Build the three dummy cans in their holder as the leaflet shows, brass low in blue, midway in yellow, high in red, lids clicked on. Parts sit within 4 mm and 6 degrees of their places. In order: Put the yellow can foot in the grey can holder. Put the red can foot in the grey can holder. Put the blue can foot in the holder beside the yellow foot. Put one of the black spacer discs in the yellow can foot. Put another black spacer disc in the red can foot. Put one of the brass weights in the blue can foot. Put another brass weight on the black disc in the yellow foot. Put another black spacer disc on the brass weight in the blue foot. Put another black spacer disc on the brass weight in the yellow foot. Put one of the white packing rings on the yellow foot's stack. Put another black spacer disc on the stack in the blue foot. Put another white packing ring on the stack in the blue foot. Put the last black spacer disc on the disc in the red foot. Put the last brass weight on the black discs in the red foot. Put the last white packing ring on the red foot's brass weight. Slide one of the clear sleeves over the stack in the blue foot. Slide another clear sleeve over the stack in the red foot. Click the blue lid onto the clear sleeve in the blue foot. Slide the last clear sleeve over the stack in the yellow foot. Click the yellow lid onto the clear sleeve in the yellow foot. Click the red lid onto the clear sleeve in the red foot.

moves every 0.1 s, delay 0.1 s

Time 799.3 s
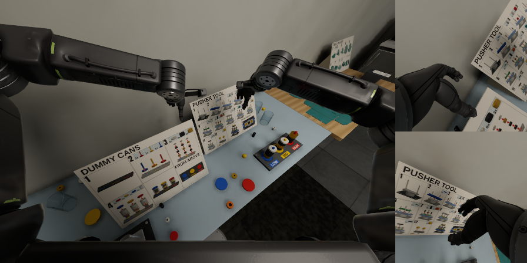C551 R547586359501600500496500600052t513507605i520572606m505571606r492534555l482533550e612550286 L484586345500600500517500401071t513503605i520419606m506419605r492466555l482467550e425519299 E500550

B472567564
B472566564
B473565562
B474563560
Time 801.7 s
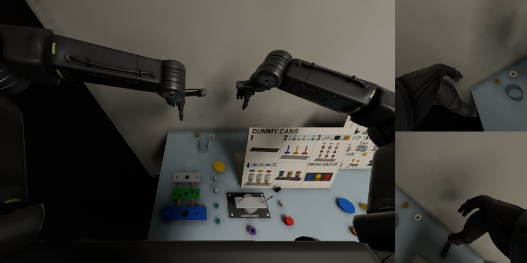C550 R547586359500600500496500600052t513507605i520572606m505571606r492534555l482533550e607550288 L484586346500600500517500401071t513503605i520419606m506419605r492466555l482467550e420519297 E500550

L502504499500501500500
L505510500500504500500
L512523501500507500500
L518535503500511500500
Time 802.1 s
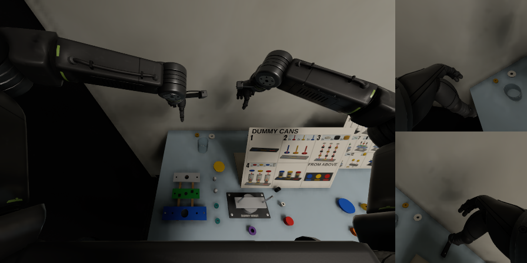C550 R546586359500600500496500600052t513507605i520572606m505571606r492534555l482533550e607550289 L485588346499600500515500401071t513503605i520419606m506419605r492466555l482467550e420520297 E500550

L523546504500514500500e517525517
L526553505501516499500e519530518
L528557504501518499500
L528558504501518499500
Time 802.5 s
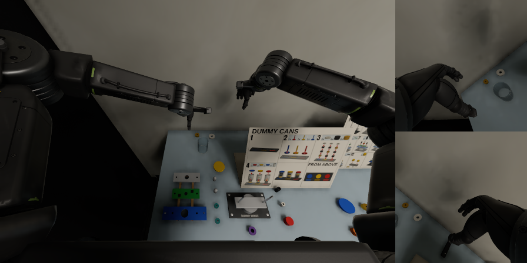C550 R546586359500600500496500600052t513507605i520572606m505571606r492534555l482533550e607550288 L493604348499600500498500400071t513503605i520419606m506419605r492466555l482467550e425528302 E500550

L527558504500518499500
L526558504500518499500e522539512
L524556503501517499500
L521551502501516499500e518542507
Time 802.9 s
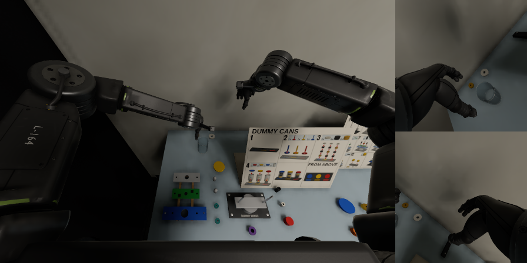C550 R546586359500600500496500600052t513507605i520572606m505571606r492534555l482533550e607550288 L503624350500600499477499403071t513503605i520419606m506419605r492466555l482467550e432541308 E500550

Re499499501 L515540501e510540504
L509528501501506499500e504531501
L503515500
hold
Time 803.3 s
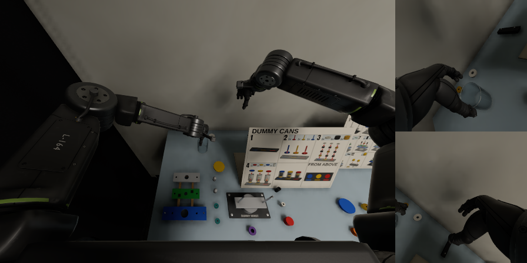C551 R546586359500600500496500600052t513507605i520572606m505571606r492534555l482533550e606549288 L508637351500600500466500406071t513503605i520419606m506419605r492466555l482467550e437553309 E500550

hold
hold
L500507499t500497500i500502500m499503500e499513499
L499515499t500495500i500504500m499505500e498523498
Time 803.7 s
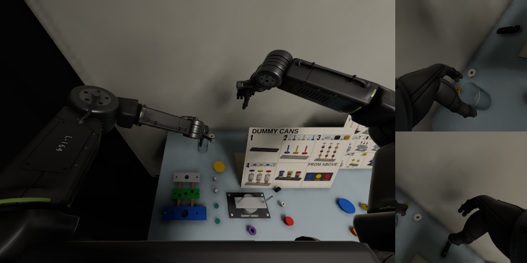C550 R546586359500600500496500600052t513507605i520572606m505571606r492534555l482533550e607549288 L508638351500600500465500406071t513503605i520419606m506419605r492466555l482467550e437555309 E500550

L499519499i500504500
L498518499t500496500i500504500m500505500
L498512499t500496500i500504500m500505500
L499507499t500495500i500504500m500505500
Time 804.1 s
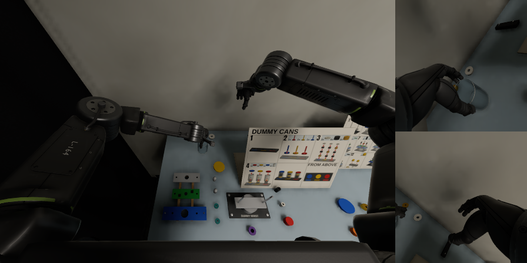C550 R546586359500600500496500600052t513507605i520572606m505571606r492534555l482533550e607549288 L508645351500600500465500406060t513497605i520424606m505425605r492466555l482467550e437562309 E500550

L499503498t500496500i500504500m500505500
Lt500501500i500504500m500505500
Lt500501500i500504500m501500500
L499500499t500496500i501500500m500501500
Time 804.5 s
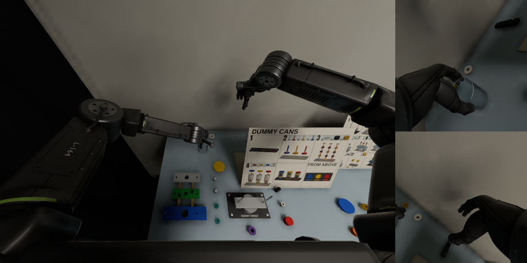C550 R546586359500600500496500600052t513507605i520572606m505571606r492534555l482533550e607549288 L508646351500600500465500406055t513496604i520429606m505429606r492466555l482467550e437564309 E500550

Lt500488500i500501500m500503499r500500499l500500499
Lt501483499i499504500m500507499r500500497l500500498
Lt501484499i499507500m500508499l501500498
Lt501484499i499508500m500509499r500500498l501500498
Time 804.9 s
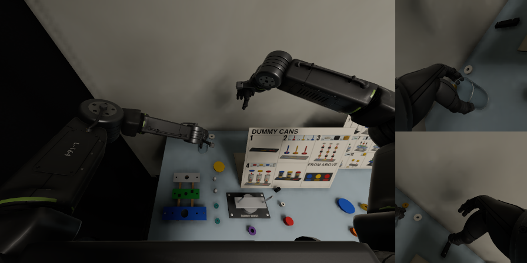C550 R546586359500600500496500600052t513507605i520572606m505571606r492534555l482533550e607549288 L508646351500600500465500406052t513493605i520428605m505429605r492466553l482467549e437564309 E500550

L500494499r500500498l501500498
L499486498r500500498l500500498
L497471494m500509498r500500498l500500498
L495458488500501500500e486471500
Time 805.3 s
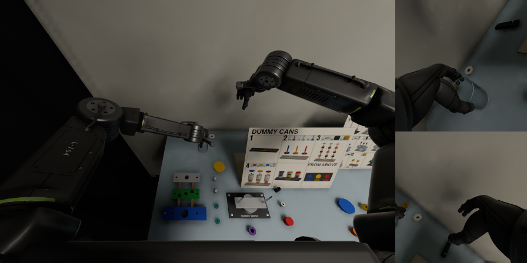C551 R546586359500600500496500600052t513507605i520572606m505571606r492534555l482533550e607549288 L508643350500600500465500406052t513493605i520429606m505429605r492467551l483467546e436563309 E500550

R497503499500502500500e499500501 L493447481500502500500r500500498l500500498e482462498
R494509501500504500500e495501505 L491441474500503500500e480459496
R490522504500509500500e489501511 L489439470e475457492
R486533507500513500500e480497517 L487439467499503501500
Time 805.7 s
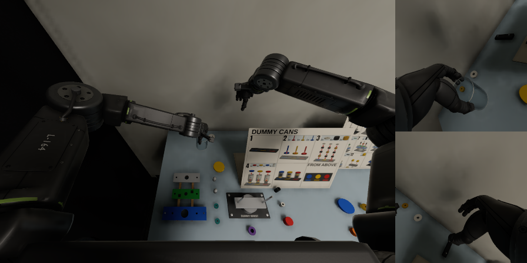C550 R546589360500600500499500600052t513507605i520572606m505571606r492534555l482533550e606549289 L506626344501600501463501407052t513494605i520429606m505430605r492467549l482467544e430552308 E500550

R482544509500518500500e474494521 L487439466499503501500r500499499l500499499
R480550510501520500500e465494526 L487440464499503501500
R480554510501522499500e459498528 L487441463499503500500
R480555510501522499500e456503527 L487442463499503500500
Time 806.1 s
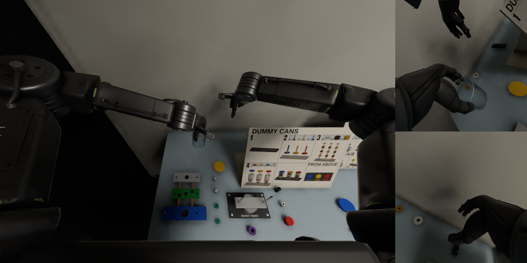C550 R540603363500600499520501598052t513507605i520572606m505571606r492534555l482533550e598547295 L502605333500600501461501408052t513494605i520429606m505430605r492466548l482466544e422537304 E500550

R480555510501522500500e451510527 L487446465t500484499m500508499r500499499l500499499
R480555511501522500500e450518524 L488454468499502501500e484467479
R480555511501522500500e449529520 L491468475e489476484
R480556510501522500500e448537516 L495482482e494486490
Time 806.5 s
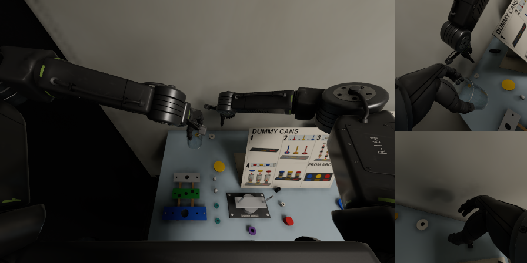C550 R533623367500600499545501589052t513507605i520572606m505571606r492534555l482533550e583550304 L498588322500600501458501409052t513494605i520429606m505429605r492465547l482465543e415525297 E500550

R480556510501522500500 Lr499499500l500499500e497495496
R481556510501522500500 L499497495
R482554509501521500500 L500499498500501500500
R485549506501519500500 L500499498
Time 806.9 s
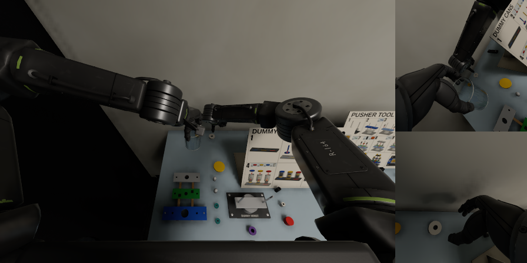C550 R527642372500600499566500575052t513507605i520572606m505571606r492534555l482533550e566563309 L497585318500600500458500409052t513494605i520429606m505429605r491464547l481465543e413521294 E500550

R489538503501513500500
R493526500
R497514499
hold
